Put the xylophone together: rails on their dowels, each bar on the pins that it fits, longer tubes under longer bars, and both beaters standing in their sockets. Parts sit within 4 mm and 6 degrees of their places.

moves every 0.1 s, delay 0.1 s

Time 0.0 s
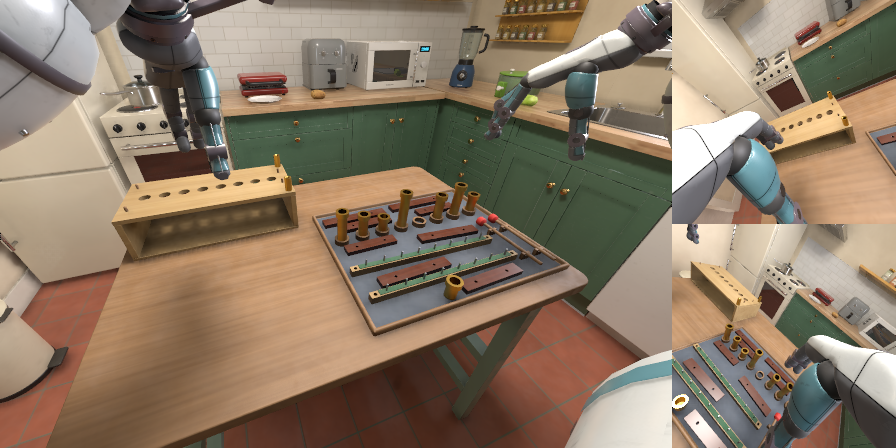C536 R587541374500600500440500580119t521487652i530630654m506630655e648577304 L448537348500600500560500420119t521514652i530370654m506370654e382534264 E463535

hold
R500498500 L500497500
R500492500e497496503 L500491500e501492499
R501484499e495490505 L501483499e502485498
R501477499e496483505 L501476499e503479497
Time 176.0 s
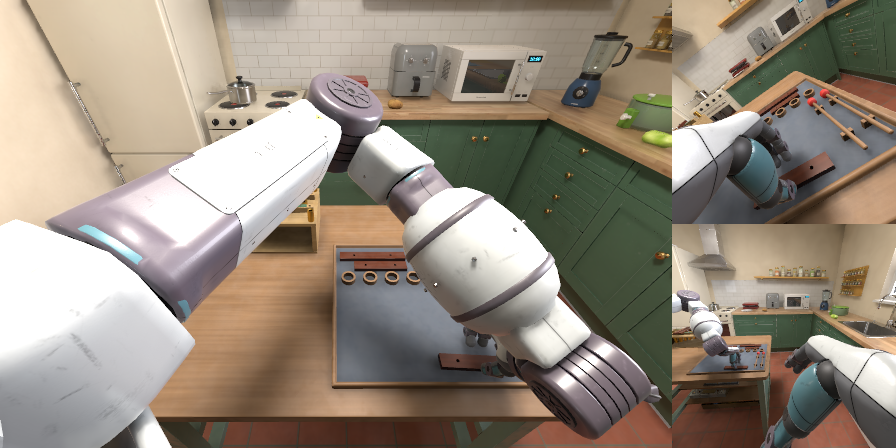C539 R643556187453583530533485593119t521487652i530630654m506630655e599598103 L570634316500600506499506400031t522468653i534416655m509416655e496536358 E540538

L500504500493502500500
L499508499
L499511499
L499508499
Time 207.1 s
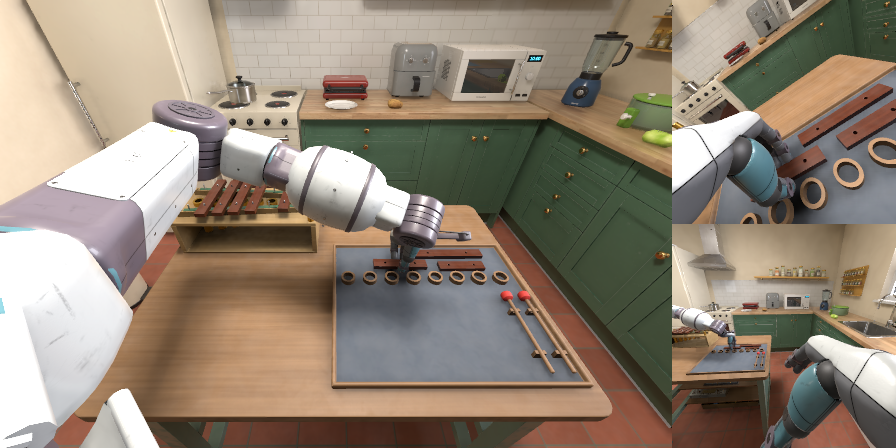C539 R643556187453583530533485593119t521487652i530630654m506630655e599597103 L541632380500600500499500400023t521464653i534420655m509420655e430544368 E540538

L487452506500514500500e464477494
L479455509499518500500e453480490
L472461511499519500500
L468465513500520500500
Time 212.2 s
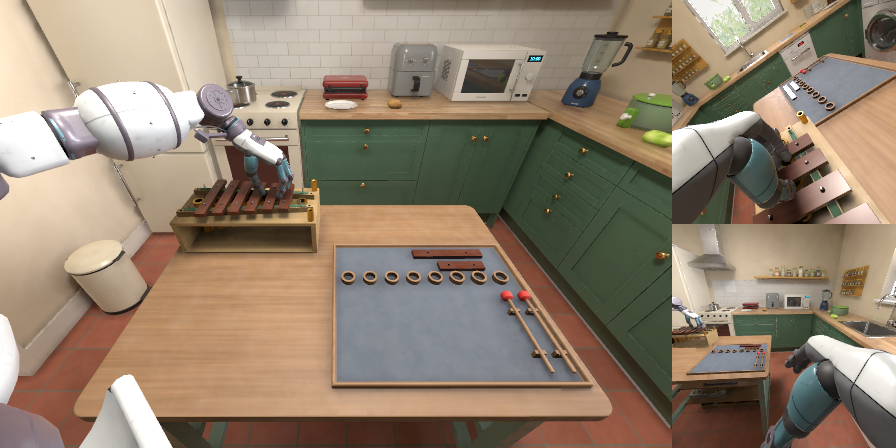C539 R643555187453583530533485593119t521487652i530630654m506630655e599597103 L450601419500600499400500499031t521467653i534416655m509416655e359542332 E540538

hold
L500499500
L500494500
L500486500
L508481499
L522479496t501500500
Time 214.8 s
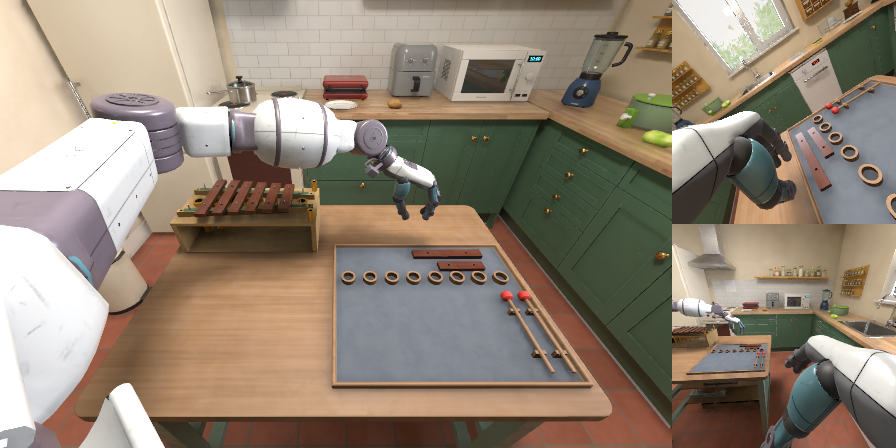C539 R643555187453583530533485593119t521487652i530630654m506630655e599597103 L557610401517599499401517499031t521468653i534416655m509416655e418542366 E540538

L553511492501500497500
L554511492501500497500e544505506
L554511492501500497500e547504505
L554512492501500497500e547506503
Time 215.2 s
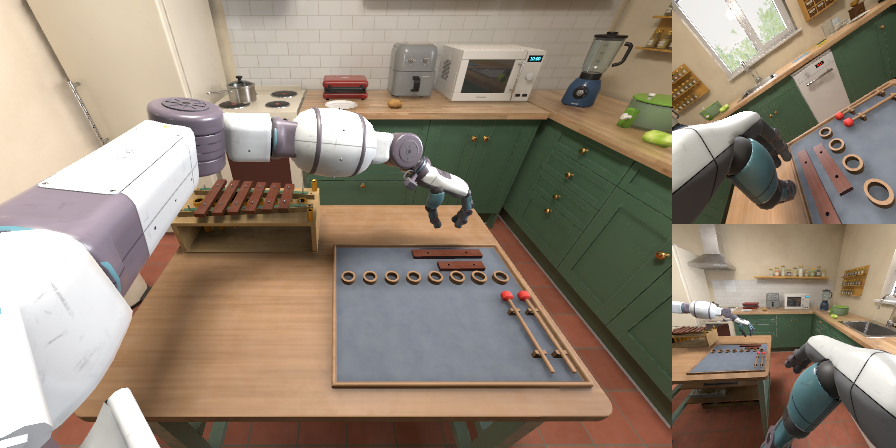C539 R643555187453583530533485593119t521487652i530630654m506630655e599597103 L580615397520598500402520499031t521468653i534416655m509416655e437545369 E540538

L552515492501500497500e547511501
L552515494501499496500e547512499
L550516494501499496500e546513497
L547520493e545516495
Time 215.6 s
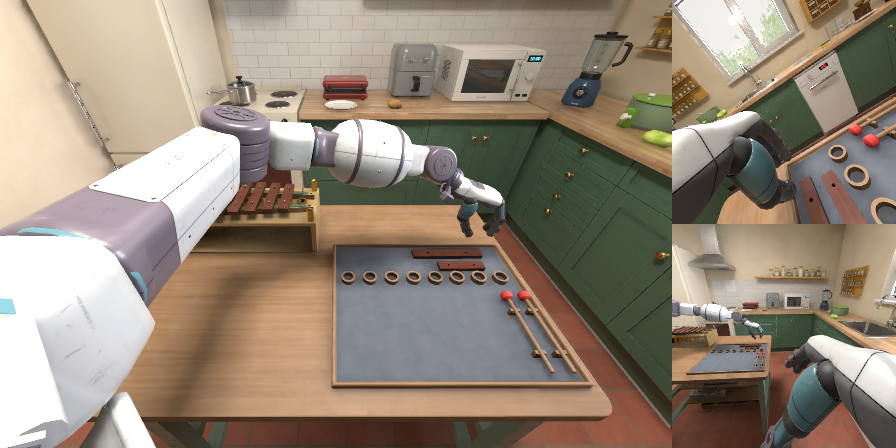C539 R643555187453583530533485593119t521487652i530630654m506630655e599597103 L601621394524597499403524499031t521468653i534416655m509416655e456550368 E540538

L538518495501500498500e536515494
L522517497
L508510501
L501506501
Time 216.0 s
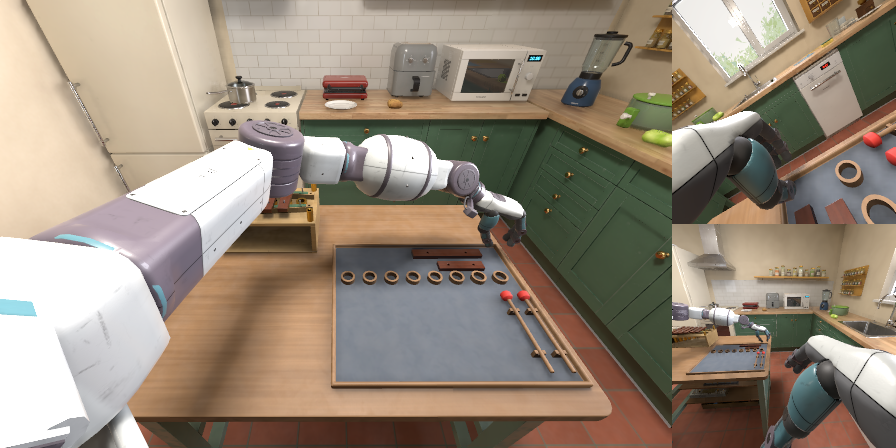C539 R643556187453583530533485593119t521487652i530630654m506630655e599597103 L612628392525597500403525499031t521468653i534416655m509416655e467555367 E540538

L500502501
hold
hold
hold
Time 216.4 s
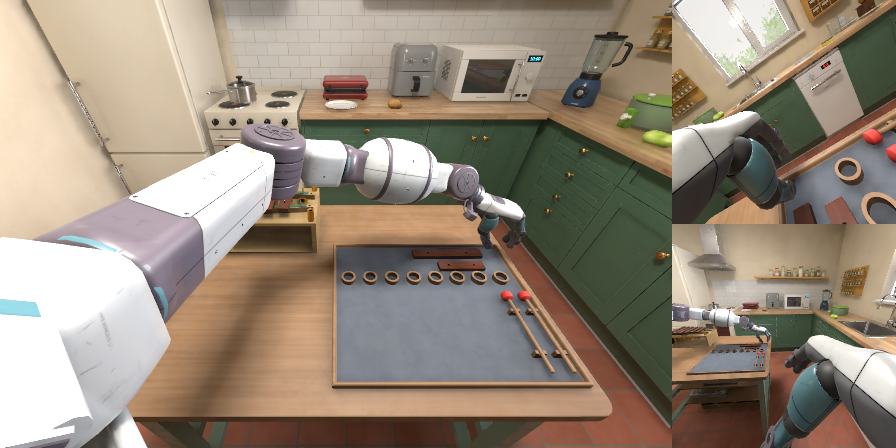C539 R643556187453583530533485593119t521487652i530630654m506630655e599597103 L612628393526597500403526499031t521468653i534416655m509416655e467555366 E540538

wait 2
L501506499
L501513497
L501516497
L499513499
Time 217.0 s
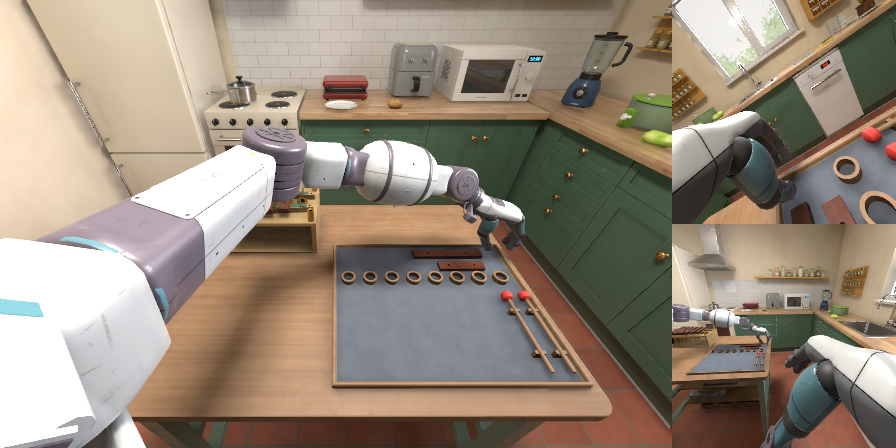C539 R643555187453583530533485593119t521487652i530630654m506630655e599597103 L612631392526597500403526499031t521468653i534416655m509416655e468558366 E540538

L496507501
L491502504
L485499507e485498502
L480500508e482499503
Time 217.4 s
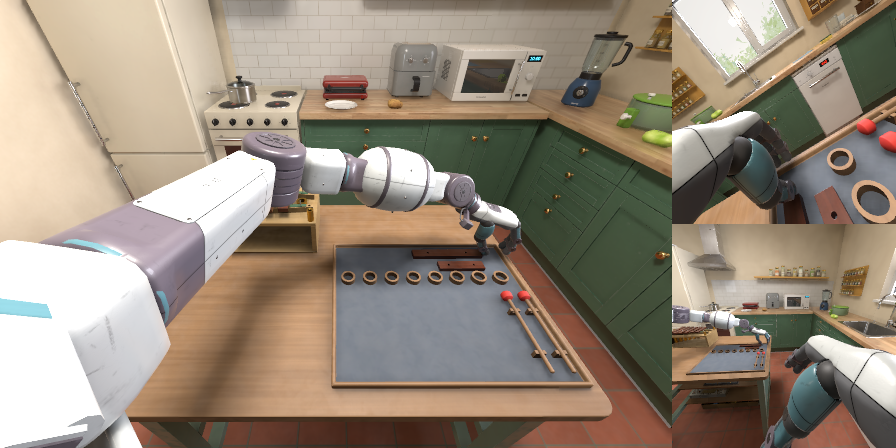C539 R643555187453583530533485593119t521487652i530630654m506630655e599597103 L610634393526597500403526499031t521467653i534416655m509416655e465559366 E540538

L477500510t500501500e480500503
L477500510e479502502
L478499510e480502502
L478500509e482502502
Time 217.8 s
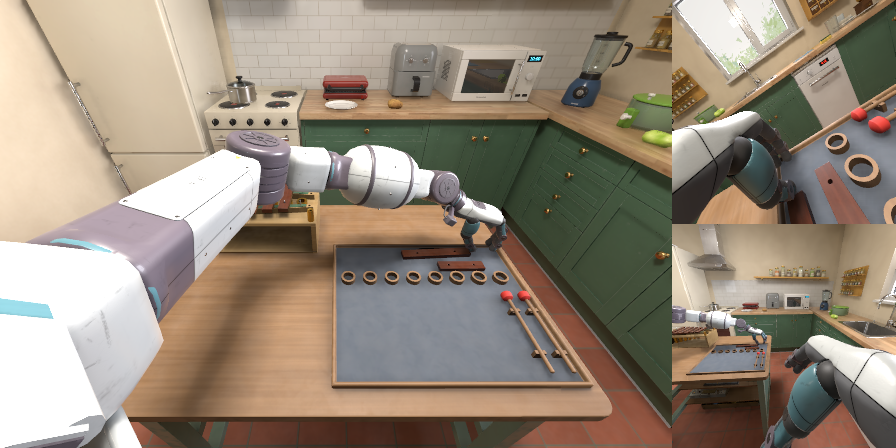C539 R643556187453583530533485593119t521487652i530630654m506630655e599598103 L601634397526597501403526499031t521467653i534416655m509416655e456559367 E540538

L481501507e484502501
L487501505e488501500
L493502502
L497501501
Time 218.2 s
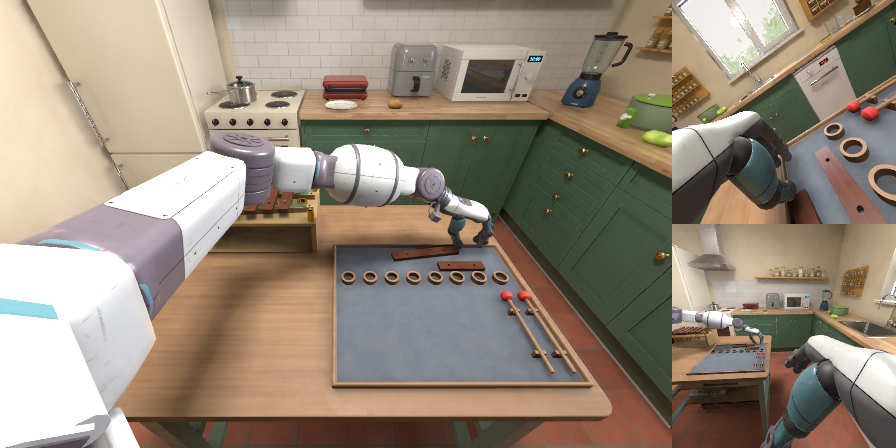C539 R643556187453583530533485593119t521487652i530630654m506630655e599598103 L594634399526597500403526499030t522467653i534416655m509416655e451559368 E540538

hold
hold
L500491500
L499483499
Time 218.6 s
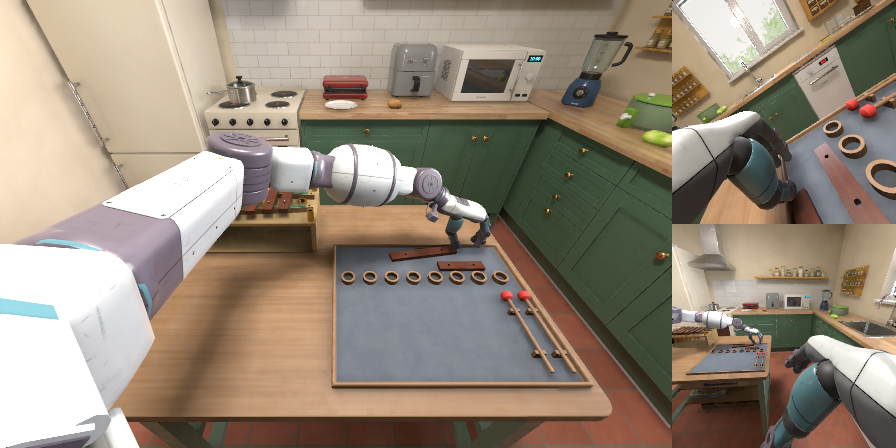C539 R643556187453583530533485593119t521487652i530630654m506630655e599597103 L594634399526597500403526499031t522467653i534416655m509416655e451559368 E540538

L497481494500497500500
L494487489499494501500
L495491490499490501500e496464503
L497495493498487502500
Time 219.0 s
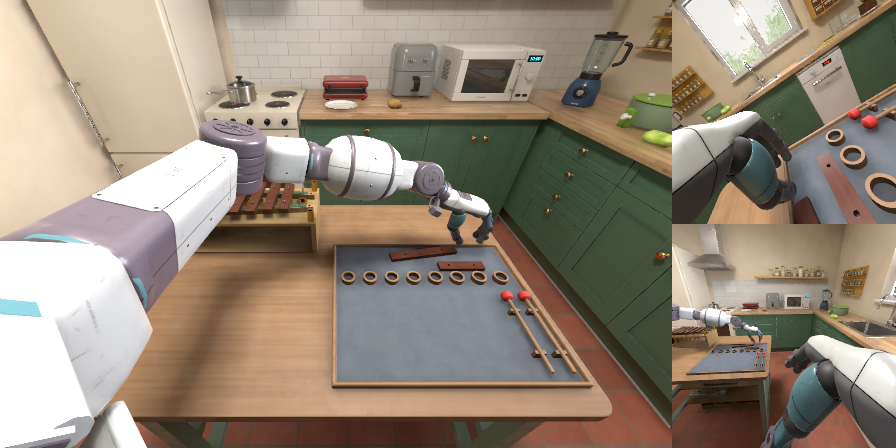C539 R643556187453583530533485593119t521487652i530630654m506630655e599597103 L593628397525597501403525495031t522468653i534416655m509416655e448553369 E540538

L499498493498486502500
L499499493498486503500e505478500
L498499494498486502500
L497499495498484502500
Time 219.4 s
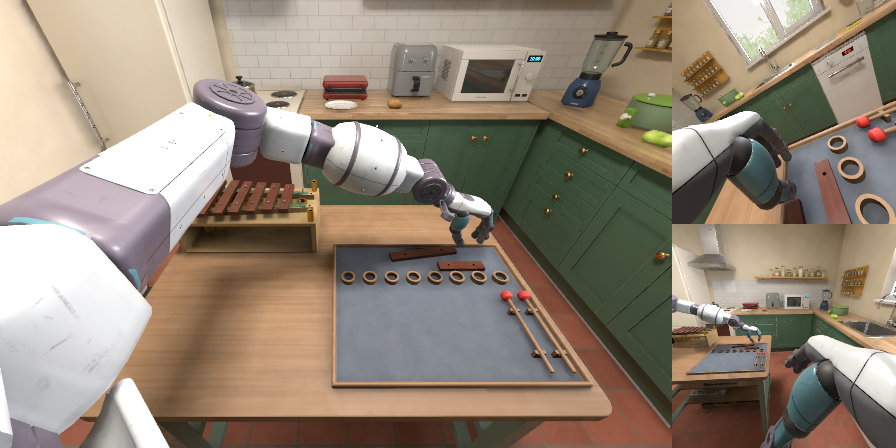C539 R643556187453583530533485593119t521487652i530630654m506630655e599597103 L591626394522597503405522476031t522468653i534416655m509416655e450539369 E540538

L497498495498482502500
L497498494497481503500
L498499494497481503500
L498499494498481502500
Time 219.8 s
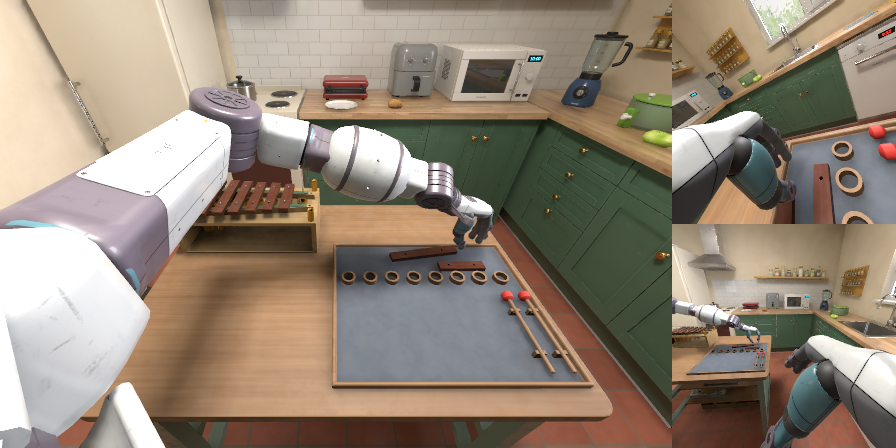C539 R643555187453583530533485593119t521487652i530630654m506630655e599597103 L590626392518598504415517450031t522468653i534416655m509416655e448543369 E540538

L498500494499482502500e508503500
L498499494498482503500
L498500494498483503500
L498500494498482503500
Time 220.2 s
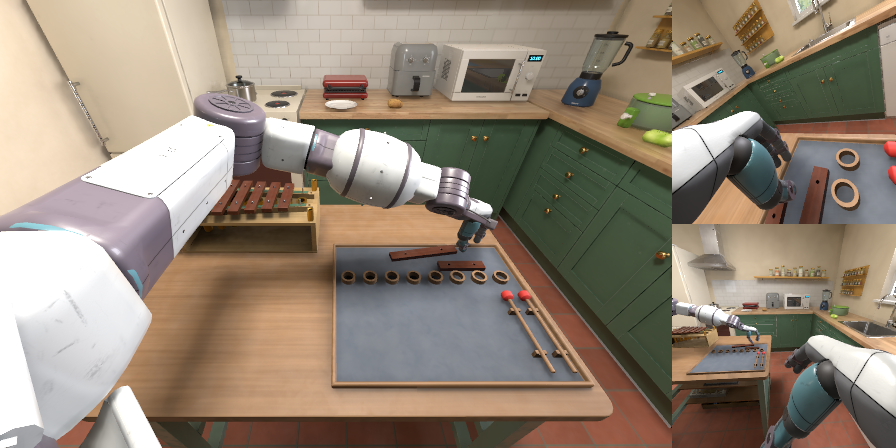C539 R643555187453583530533485593119t521487652i530630654m506630655e599597103 L589625390514599505431513429031t522468653i534416655m509416655e451544369 E540538

L497501493498482503500
L498500492498482503500e519499498
L498501493498481504500e520498498
L499501493497481504500e521498498
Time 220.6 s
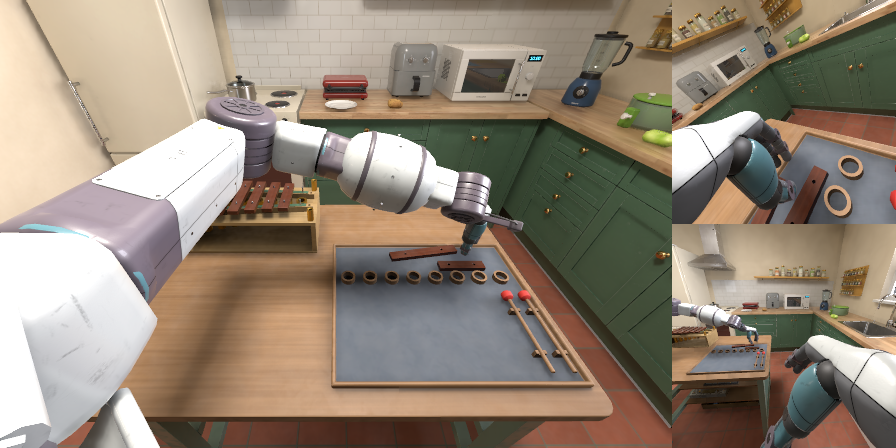C539 R643555187453583530533485593119t521487652i530630654m506630655e599597103 L587625387510599505448510415031t522468653i534416655m509416655e455545369 E540538

L498504493497481504500e523501497
L498501494497482503500e521500497
L498502495498482503500e520500497
L497504494498483504500
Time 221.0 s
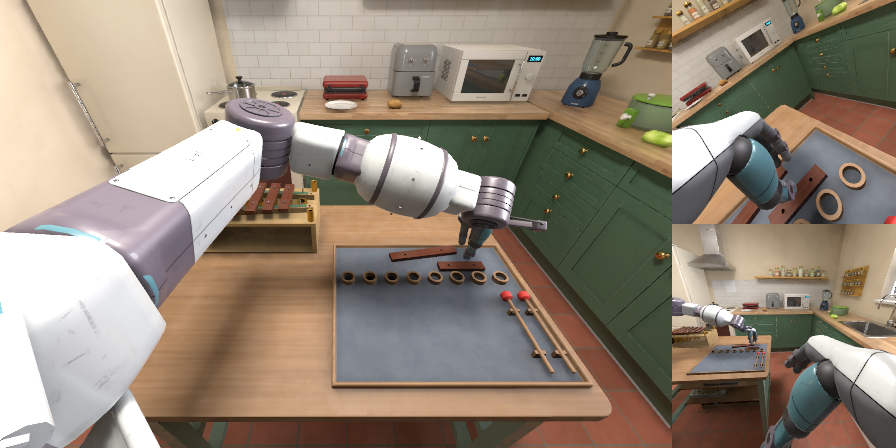C539 R643556187453583530533485593119t521487652i530630654m506630655e599598103 L586626385505600503475504403031t522468653i534416655m509416655e465545368 E540538

L499502494498484503500
L498503494498486503500
L497505494498489503500
L498508494499493502500
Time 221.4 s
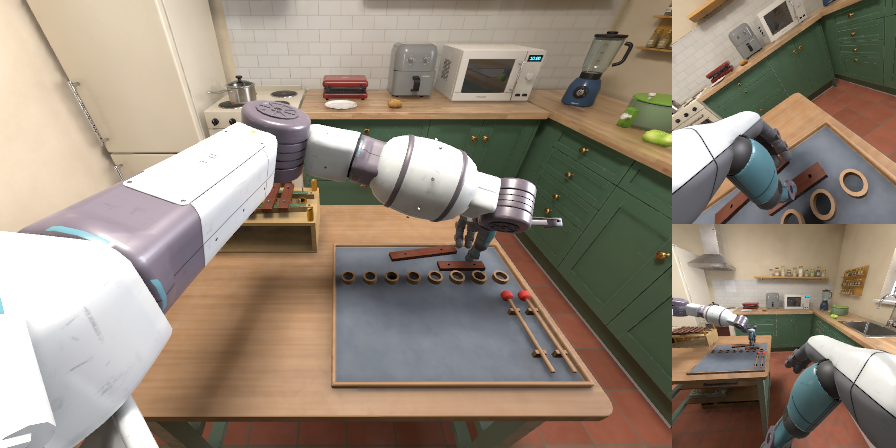C539 R643555187453583530533485593119t521487652i530630654m506630655e599597103 L585627382501600501496501400031t522468653i534416655m509416655e471547366 E540538

L499511495
L499510497
L499506498e502499499
hold
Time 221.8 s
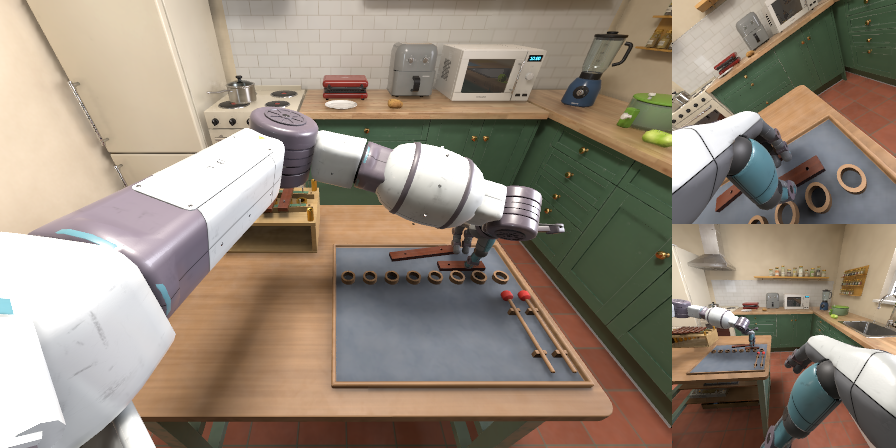C539 R643555187453583530533485593119t521487652i530630654m506630655e599597103 L585630381500600500501500400031t522468653i534416655m509416655e473548366 E540538

L500501500
hold
hold
L500500500
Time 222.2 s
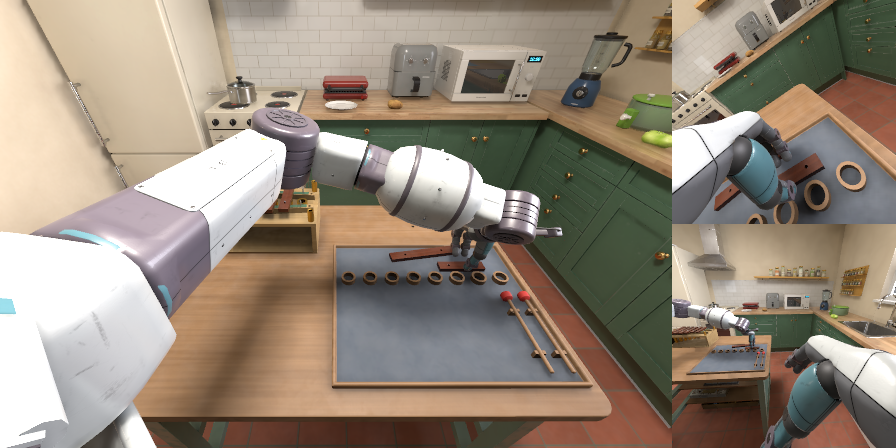C539 R643556187453583530533485593119t521487652i530630654m506630655e599598103 L585632381500600500501500400031t522468653i534416655m509416655e473549366 E540538

hold
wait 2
L499506501
L498513502
L499515502
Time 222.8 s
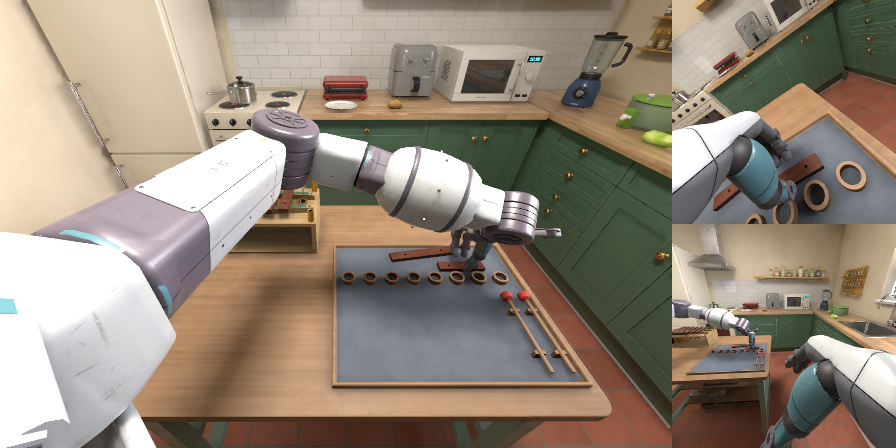C539 R643556187453583530533485593119t521487652i530630654m506630655e599598103 L584633381500600500500500400031t522468653i534416655m509416655e473549366 E540538

L500511501
L501506500
hold
hold
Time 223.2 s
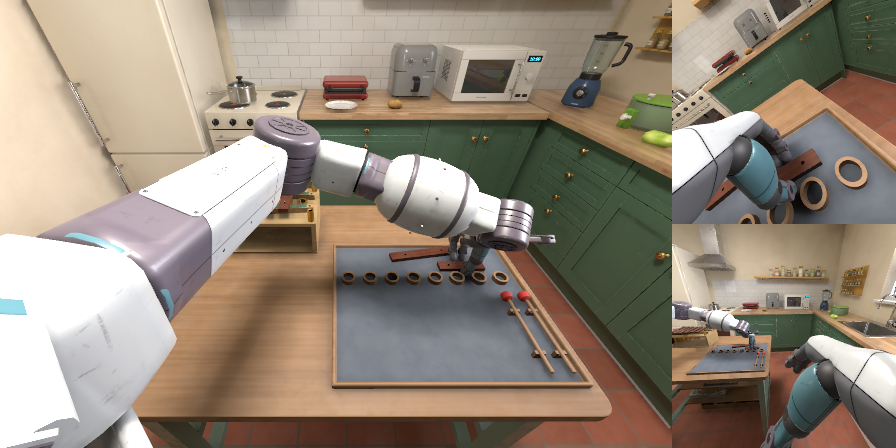C539 R643556187453583530533485593119t521487652i530630654m506630655e599598103 L584637381500600500500500400031t521468653i534416655m509416655e473552366 E540538

L500501500i500500499
Lt500498500i500503500m500502500
Lt500495500i500507500m500506500
Lt500492500i500510500m500509500
Lt500489500i500506500m500506500
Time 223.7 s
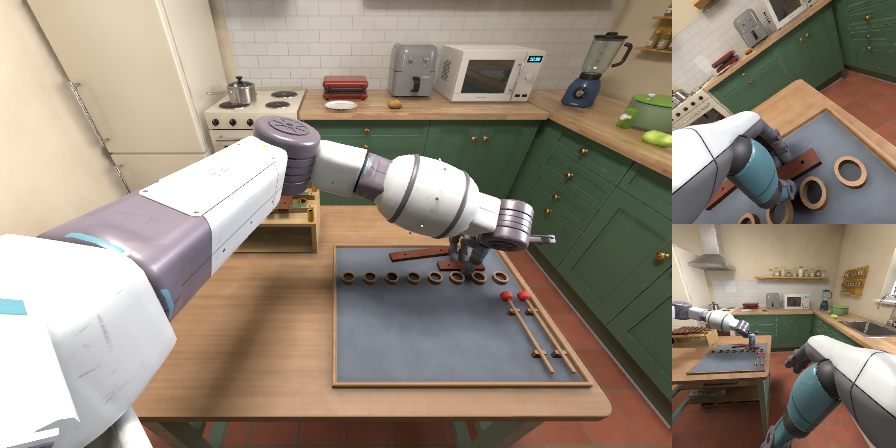C539 R643556187453583530533485593119t521487652i530630654m506630655e599598103 L584637381500600500500500400026t521466653i534420655m509420655e473552366 E540538

Lt500497499i500502499m500501499
Lt501493497i499504498m499502498
Lt501489496i499506497m499505497
Lt501487497
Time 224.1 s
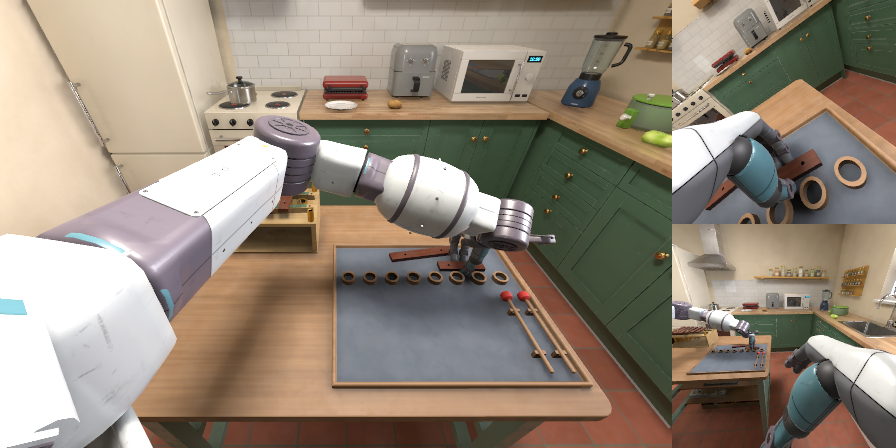C539 R643556187453583530533485593119t521487652i530630654m506630655e599598103 L584637381500600500500500400024t521466653i534422655m509421655e473552366 E540538

hold
L500499500i499506499
L499493500t501489498
L498485501500500500500i499506499
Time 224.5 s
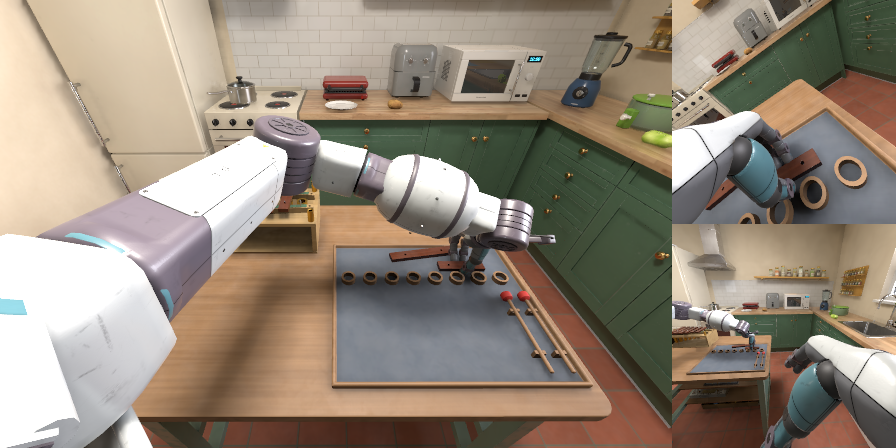C539 R643556187453583530533485593119t521487652i530630654m506630655e599598103 L584636381500600500500500400023t521465653i534422655m509421654e473552366 E540538

L490479503500501500500t501490498m500504499e487486504
L479478506500504500500e475484506
L468479511500510500500i499505499e457484508
L460480514499516500500e442485508
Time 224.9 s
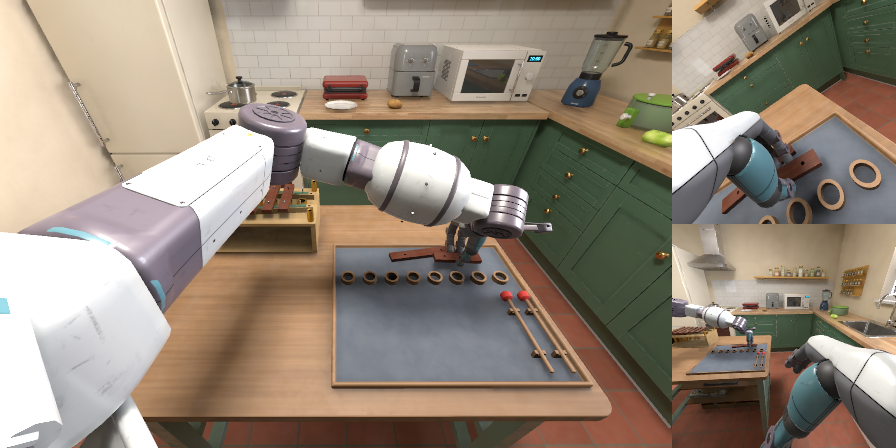C539 R643556187453583530533485593119t521487652i530630654m506630655e599598103 L578629383500600501497501400023t521466653i534422655m509421655e467547367 E540538

L456482516499518500500e437487505
L456482516499519500500i499505498e434489502
L457482515500519500500e435489498
L455486514499519500500e434493494
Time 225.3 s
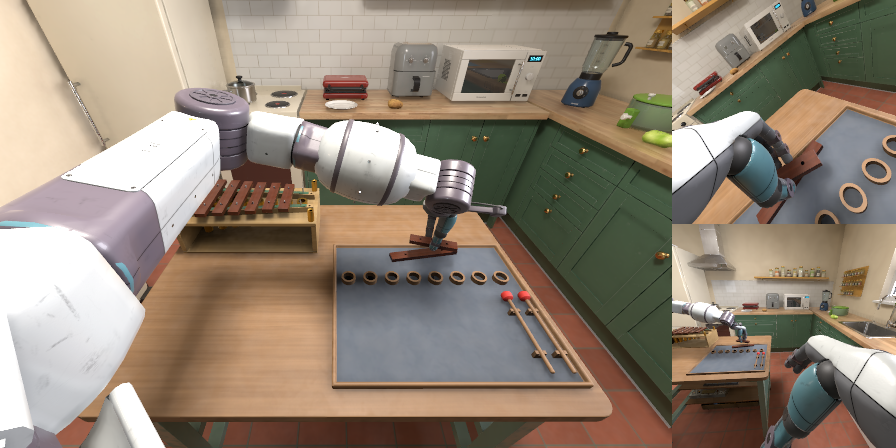C539 R643555187453583530533485593119t521487652i530630654m506630655e599597103 L559620389499600500468500405023t521465653i533422655m509421655e437540369 E540538

L456482515499519499500e436491490
L455486514499519500500e439494488
L455487514499519500500e443496486
L455487515499518500500e443498483
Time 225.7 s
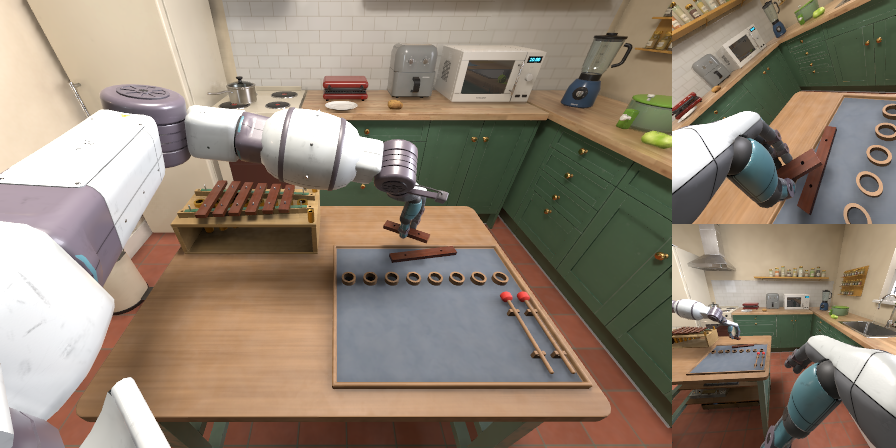C539 R643555187453583530533485593119t521487652i530630654m506630655e599597103 L541614395499600500444500417023t521465653i533422655m509421655e412538364 E540538

L456483516499518499500e447498481
L456484516499519500500e451498480
L455487516499519500500e456499480
L456485517500519500500
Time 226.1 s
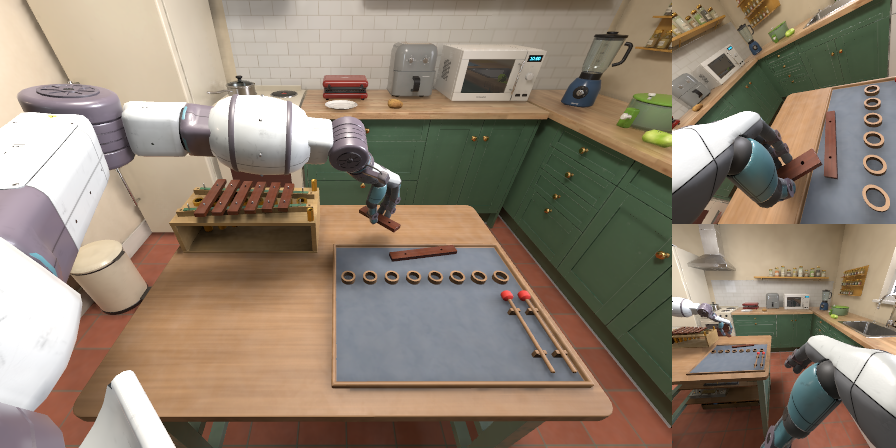C539 R643555187453583530533485593119t521487652i530630654m506630655e599597103 L525608401500600500426500433023t521465653i533422655m509421655e396537358 E540538

L455486517499519500500
L455485517499519500500
L455485517499518500500
L455486517499518500500
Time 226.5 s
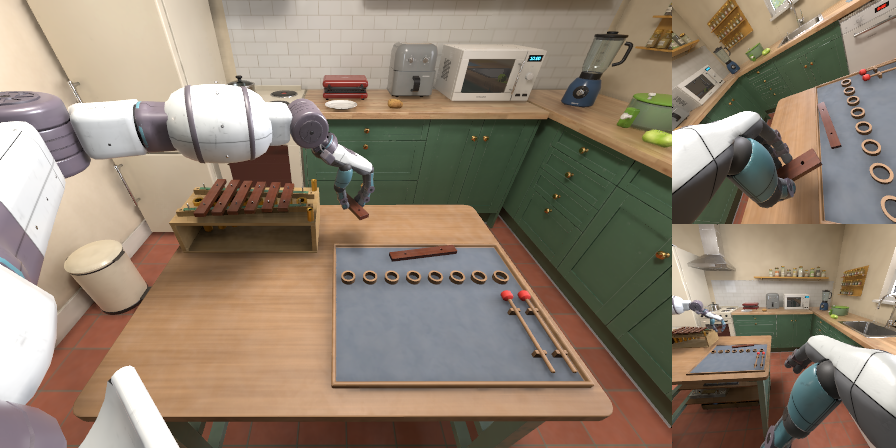C539 R643555187453583530533485593119t521487652i530630654m506630655e599597103 L506602407500600501411500455023t521465653i533422655m509421655e381538350 E540538

L455487517499519500500
L456488516499519500500
L456489516499519500500
L456490516499518501500e492497496
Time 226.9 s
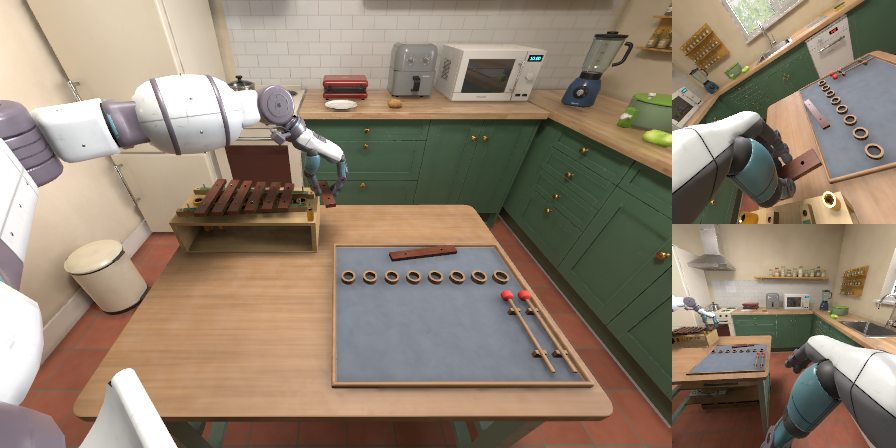C539 R643555187453583530533485593119t521487652i530630654m506630655e599597103 L486596414501600501401501483023t521465653i533422655m509421655e371540343 E540538

L460494514499515501500
L467498511499511501500
L479506506
L491508503
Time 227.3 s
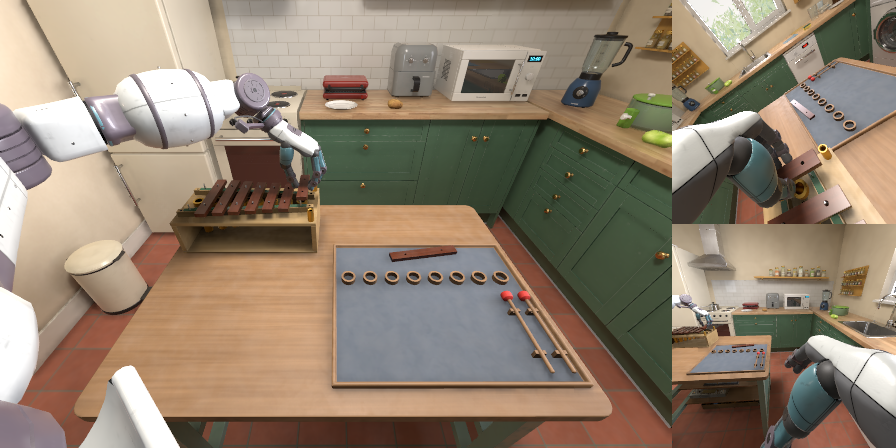C539 R643555187453583530533485593119t521487652i530630654m506630655e599597103 L472596419500600500400500499023t521465653i533422655m509421655e369540341 E540538

L499507501
hold
L500501500
hold
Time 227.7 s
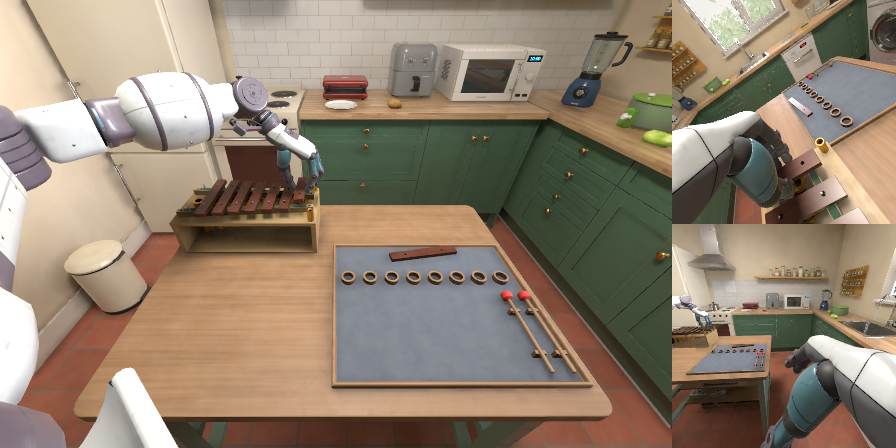C539 R643555187453583530533485593119t521487652i530630654m506630655e599597103 L472597419500600500400500499023t521465653i533422655m509421655e369540342 E540538

hold
hold
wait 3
L501502500
L502505499501500501500
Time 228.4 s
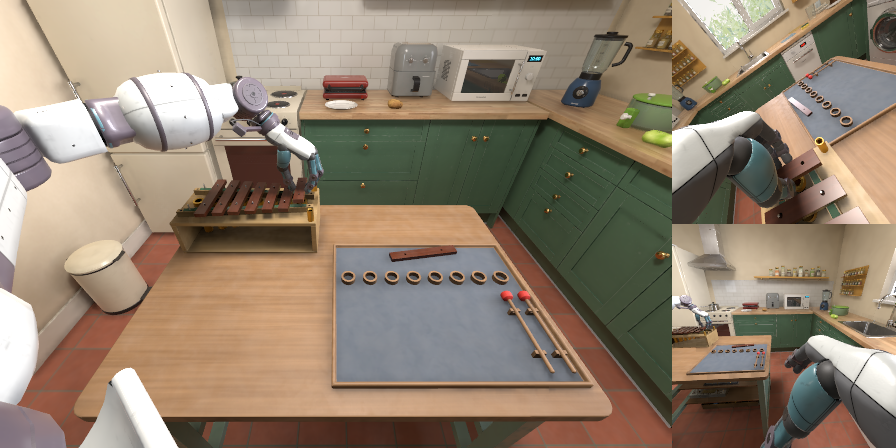C539 R643555187453583530533485593119t521487652i530630654m506630655e599597103 L472598419500600500400500499023t521465653i533422655m509421655e369540341 E540538

L502507499
L501506499
L500506500
L500506500
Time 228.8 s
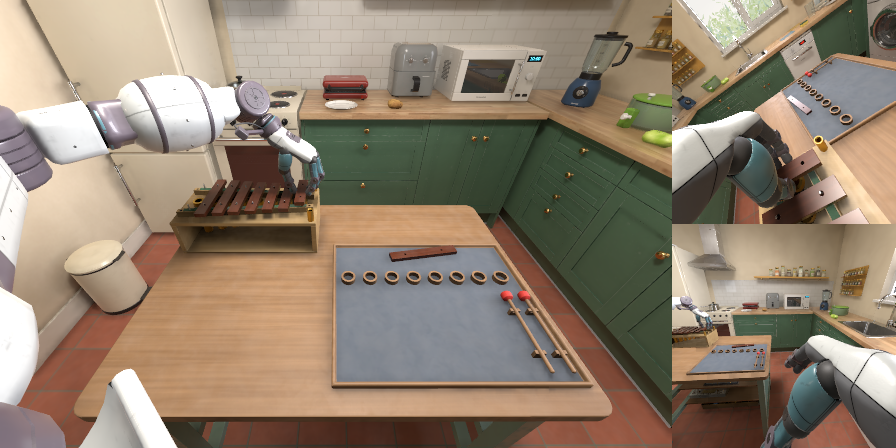C539 R643555187453583530533485593119t521487652i530630654m506630655e599597103 L472600419499600501400499499023t521465653i533422655m509421655e369540342 E540538

L500504500
hold
hold
Lt500493498i500503499m500503499
L500500500t500498500i500501500m500501500
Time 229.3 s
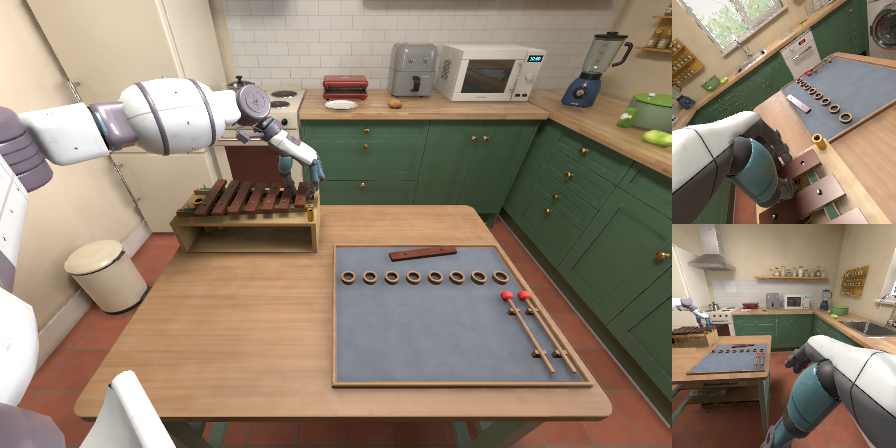C539 R643555187453583530533485593119t521487652i530630654m506630655e599597103 L472601419499600501400499499023t521465653i533422655m509421655e369541342 E540538

Lt500501500i500499500m500499500
hold
Li500499500m500499500
Lt500501500i500498500m500498500
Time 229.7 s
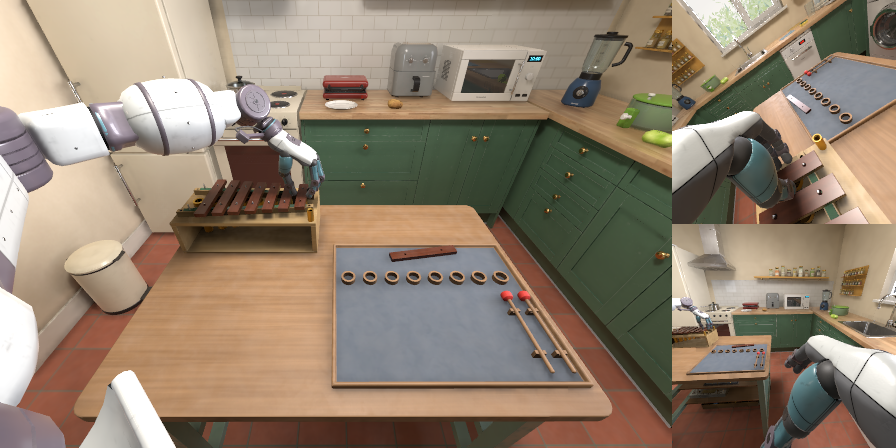C539 R643555187453583530533485593119t521487652i530630654m506630655e599597103 L472601419499600501400499499025t521467653i534421655m509420655e369541342 E540538

Lt500502500i500496500m500496500
hold
hold
Li500499500
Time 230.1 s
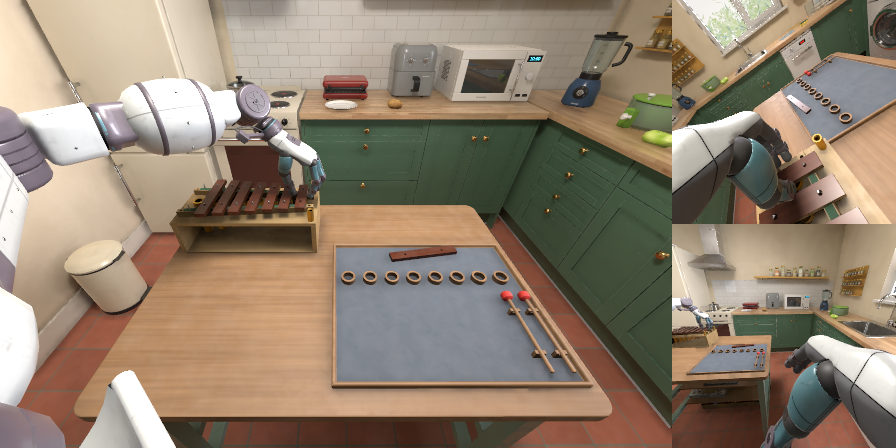C539 R643555187453583530533485593119t521487652i530630654m506630655e599597103 L472601419499600501400499499031t521468653i534417655m509416655e369541342 E540538

hold
L500499500
L500497500
L500490500
L503484499
L513484497500503500500
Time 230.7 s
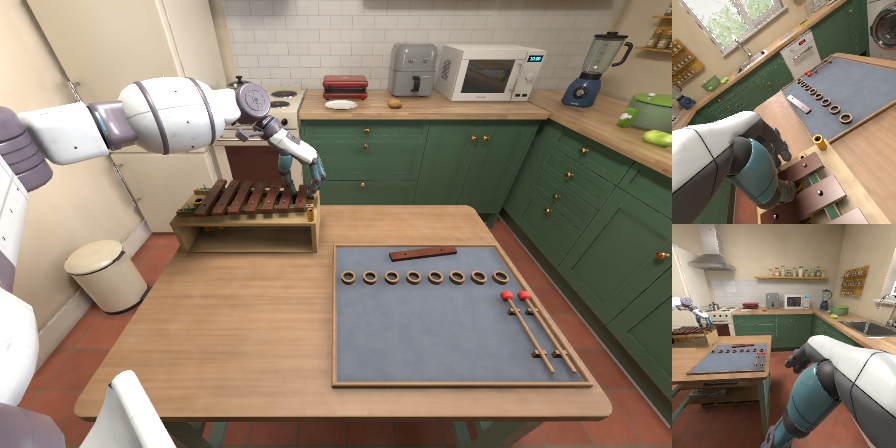C539 R643555187453583530533485593119t521487652i530630654m506630655e599597103 L472600419499600501400499499031t521468653i534416655m509416655e369540342 E540538

L525491494499506500500
L536500491498511499500
L541507488497516498500e529497521
L543511487497519497500e534496523
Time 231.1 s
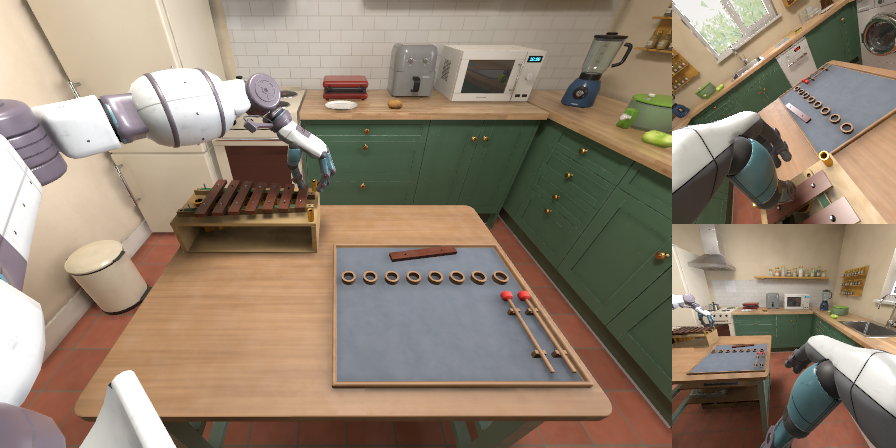C539 R643555187453583530533485593119t521487652i530630654m506630655e599597103 L483596416500600499401500511031t521468653i534416655m509416655e378539348 E540538

L543513488497520496500
L543513488497520497500
L543513489497519497500
L544512490497519497500e544504520
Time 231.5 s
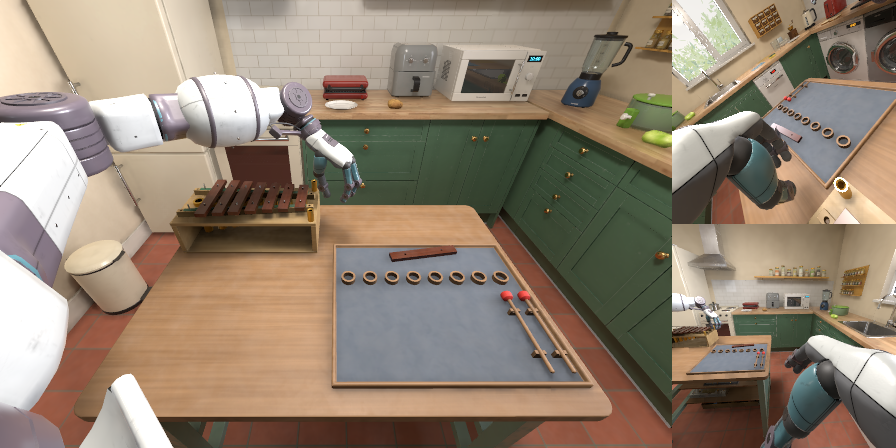C539 R643555187453583530533485593119t521487652i530630654m506630655e599597103 L501601410504600495408505538031t521468653i534416655m509416655e394540357 E540538

L543513490497519497500e548504520
L543512489497519497500e548504517
L541512488497519497500
L541511488497519497500
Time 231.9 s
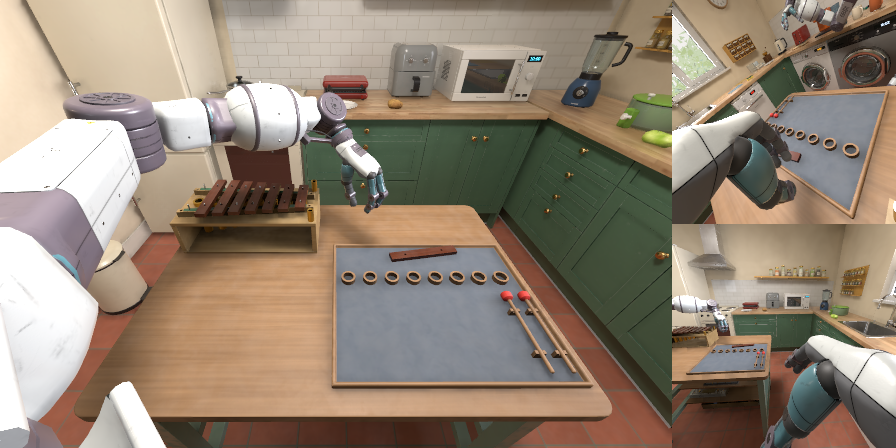C539 R643556187453583530533485593119t521487652i530630654m506630655e599597103 L519606406506599489422512561031t521468653i534416655m509416655e414542365 E540538

L542511488497519497500
L544511489498519497500e557509509
L544512489498519497500e561509507
L544512488498519497500e563510504
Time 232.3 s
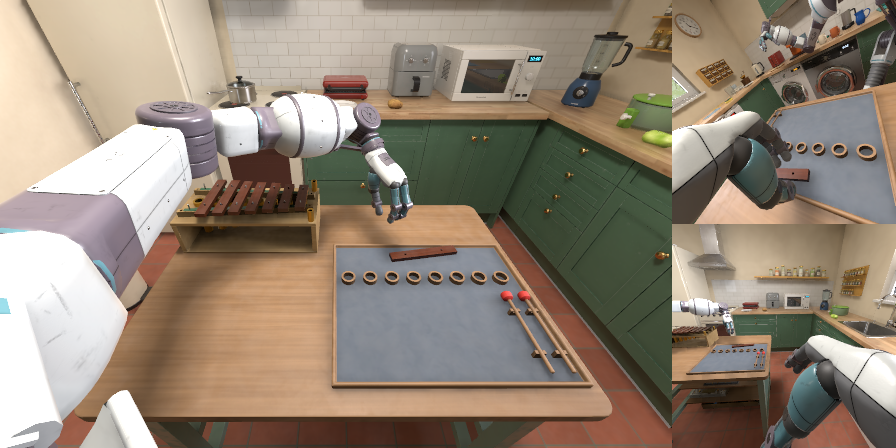C539 R643555187453583530533485593119t521487652i530630654m506630655e599597103 L536610401507598483442518580031t521468653i534416655m509416655e437546369 E540538

L543514488498519497500e565512500
L542517488498519497500e567514496
L540520489498519498500e568516490
L533527490498518498500e566519487
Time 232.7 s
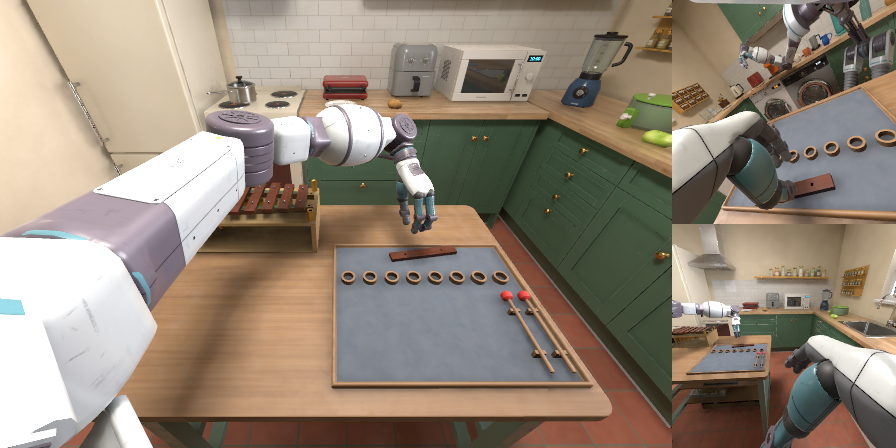C539 R643555187453583530533485593119t521487652i530630654m506630655e599597103 L554617396507597478467523591031t521468653i534416655m509416655e464553367 E540538

L526530493498515498500e559519484
L514528496499509499500
L505520499
L499511502
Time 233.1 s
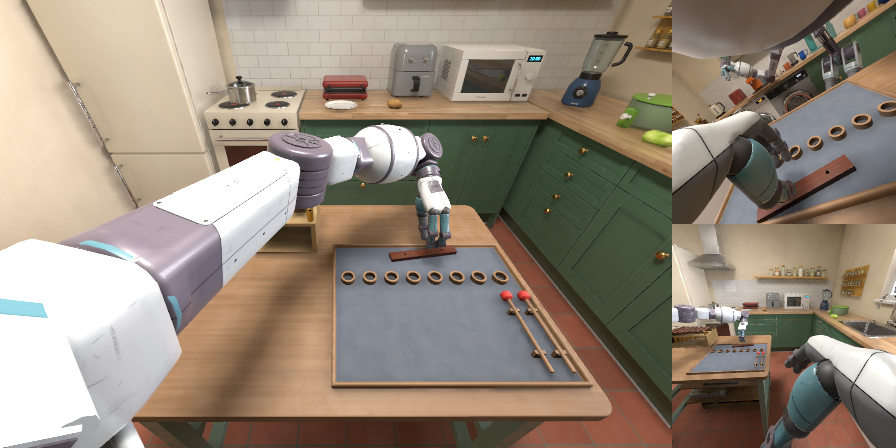C539 R643556187453583530533485593119t521487652i530630654m506630655e599597103 L562628393505596473484527595031t521468653i534416655m509416655e481560362 E540538

L499505501
hold
hold
L500500501
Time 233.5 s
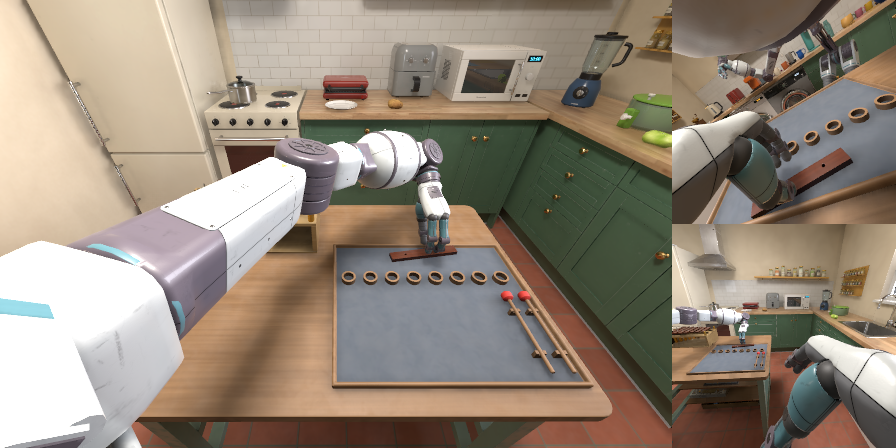C539 R643556187453583530533485593119t521487652i530630654m506630655e599597103 L563630393505597474484526595031t521468653i534416655m509416655e482560362 E540538

hold
hold
hold
L498504499
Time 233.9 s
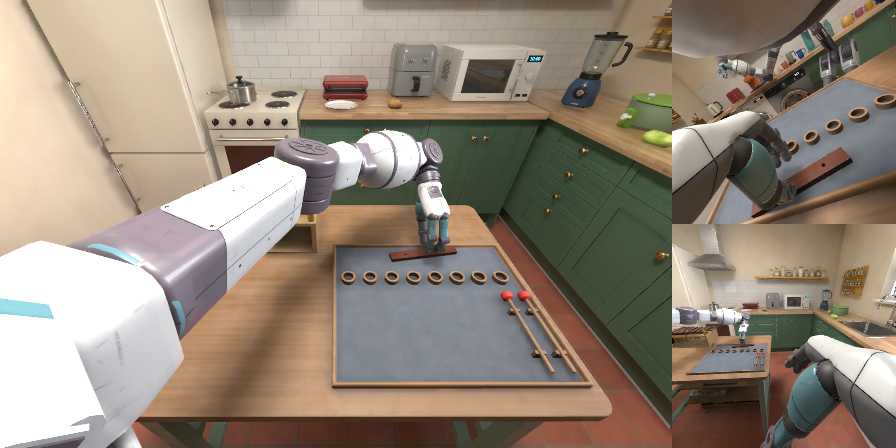C539 R643556187453583530533485593119t521487652i530630654m506630655e599597103 L563630393505597474484526595031t521468653i534416655m509416655e482560362 E540538

L495508499
L495511499
L498509499
L501506497
